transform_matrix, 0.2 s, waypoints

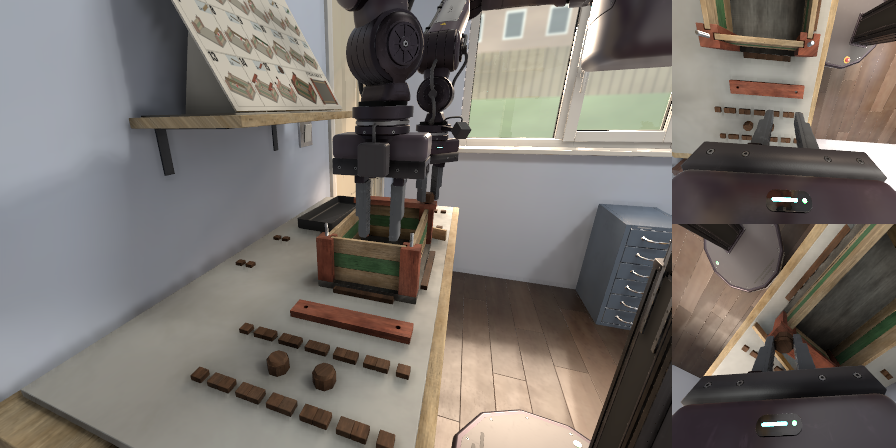R 377 4 139, 0 0 -100, 63 77 0, 26. L 376 334 175, 1 0 -100, -100 -8 -1, 30. Camera 250 702 323, 43 -83 -34, -89 -45 -3
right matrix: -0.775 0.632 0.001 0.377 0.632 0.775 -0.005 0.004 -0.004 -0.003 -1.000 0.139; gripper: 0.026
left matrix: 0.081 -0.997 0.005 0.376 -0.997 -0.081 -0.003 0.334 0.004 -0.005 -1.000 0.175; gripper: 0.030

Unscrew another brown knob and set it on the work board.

right matrix: -0.971 0.237 -0.006 0.377 0.237 0.971 -0.001 0.005 0.005 -0.003 -1.000 0.138; gripper: 0.000
left matrix: 0.081 -0.997 0.005 0.377 -0.997 -0.081 -0.003 0.335 0.004 -0.005 -1.000 0.175
